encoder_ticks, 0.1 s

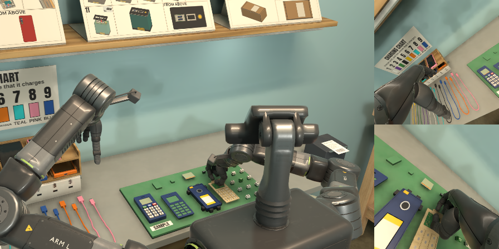R joints 70 53 -65 107 48 -74 51, 546 -242 17, 0 0 -100, 100 1 0, 1, tips 18 34 106, 19 57 107, 7 43 71, -10 40 63, -21 40 57. L joints 114 49 -67 106 80 -101 53, 480 216 303, 0 0 -100, -100 0 0, 96, tips 15 12 123, 21 -106 124, 4 -106 125, -13 -107 122, -28 -104 102. Torso joints 235. Base. Camera -423 478 864, 76 -46 -46, -49 -87 6
2840,2652,1307,3264,2596,1211,2632,1,18,34,106,19,57,107,7,43,71,-10,40,63,-21,40,57,3340,2605,1281,3252,2960,899,2656,96,15,12,123,21,-106,124,4,-106,125,-13,-107,122,-28,-104,102,235,0,0,2048

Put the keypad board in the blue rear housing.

2871,2632,1322,3272,2621,1166,2638,0,18,38,104,20,53,106,7,43,68,-10,40,61,-20,39,56,3340,2606,1281,3253,2960,899,2656,96,15,12,123,21,-106,124,4,-106,125,-13,-107,122,-28,-104,102,235,0,0,2048
